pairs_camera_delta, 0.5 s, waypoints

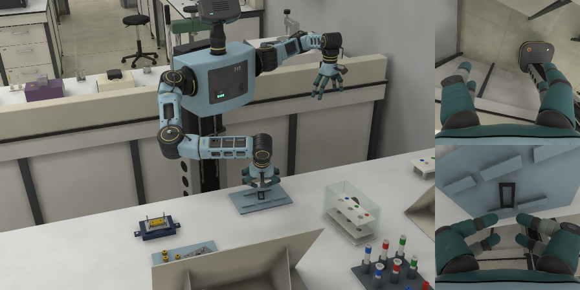R 156 141 1700, 4 61 79, -100 3 3, 23, tips 19 -20 109, 19 19 109, -19 20 109, -19 -19 109. L 469 -227 1996, 4 88 48, -81 31 -50, 112, tips 19 66 131, 19 -66 131, -19 -66 131, -19 66 131. Base. Camera 988, -4 -88 -48

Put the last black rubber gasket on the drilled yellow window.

R: position x=+0 y=+10 z=+4 rotation rx=-0.6 ry=+0.2 rz=-0.1 grip=-4 thumb thumb_x=+0 thumb_y=+1 thumb_z=+0 index index_x=+0 index_y=-1 index_z=+0 middle middle_x=+0 middle_y=-1 middle_z=+0 ring ring_x=+0 ring_y=+1 ring_z=+0 | L: position x=+0 y=+0 z=+0 | base forward=+0 left=+0 turn_left=+0.0
